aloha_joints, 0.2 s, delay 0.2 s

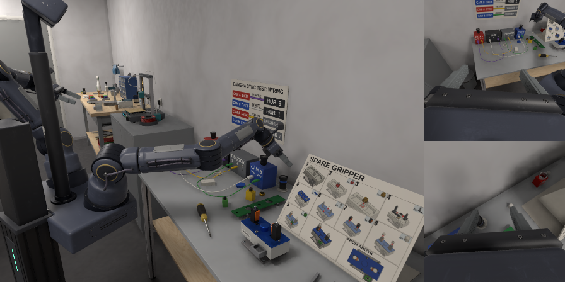R joints 50 70 83 50 54 -69 55, 674 -605 1043, 44 -56 -71, -79 -61 -1, 66. L joints 25 -31 -28 112 38 86 78, 251 340 1283, 69 -57 -44, -66 -75 -5, 110. Torso joints 585. Base. Camera -451 -1004 1497, 77 56 -30, 59 -81 0
[0.441, -0.547, -0.492, 1.954, 0.658, 1.508, 1.354, 1.00, 0.867, 1.219, 1.447, 0.873, 0.947, -1.198, 0.959, 0.60, 0.585, 0.000, 0.000, 0.000]

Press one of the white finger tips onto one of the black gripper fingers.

[0.439, -0.545, -0.500, 1.963, 0.656, 1.505, 1.341, 1.00, 0.745, 1.274, 1.428, 0.695, 0.879, -1.164, 0.965, 0.60, 0.589, 0.000, 0.000, 0.000]
